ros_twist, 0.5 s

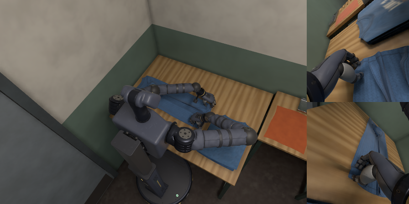R 365 -139 819, 1 0 -100, 9 100 0, 26, tips 14 24 125, 21 66 126, 4 64 126, -12 62 122, -28 66 109. L 558 -153 818, 0 0 -100, -26 97 0, 25, tips 15 -26 124, 21 -67 125, 4 -65 125, -13 -65 122, -28 -65 109. Base. Camera -276 -457 2243, 38 41 -83, 54 -82 -16

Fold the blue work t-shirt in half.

right_twist: {linear: {x: 0.001, y: 0.014, z: -0.001}, angular: {x: 0.00, y: 0.00, z: 0.00}}
right_gripper: {position: 0.000}
right_thumb: {thumb_x: 0.001, thumb_y: 0.003, thumb_z: -0.001}
right_index: {index_x: 0.000, index_y: -0.018, index_z: -0.002}
right_middle: {middle_x: 0.000, middle_y: -0.014, middle_z: -0.001}
right_ring: {ring_x: 0.000, ring_y: -0.019, ring_z: -0.001}
right_little: {little_x: 0.000, little_y: -0.016, little_z: 0.000}
left_twist: {linear: {x: -0.005, y: 0.014, z: 0.000}, angular: {x: 0.00, y: 0.00, z: 0.00}}
left_gripper: {position: 0.010}
left_thumb: {thumb_x: 0.000, thumb_y: -0.012, thumb_z: 0.000}
left_index: {index_x: 0.000, index_y: 0.011, index_z: 0.000}
left_middle: {middle_x: 0.000, middle_y: 0.016, middle_z: 0.000}
left_ring: {ring_x: 0.000, ring_y: 0.016, ring_z: 0.000}
left_little: {little_x: 0.000, little_y: 0.016, little_z: 0.000}
cmd_vel: {linear: {x: 0.000, y: 0.000}, angular: {z: 0.000}}
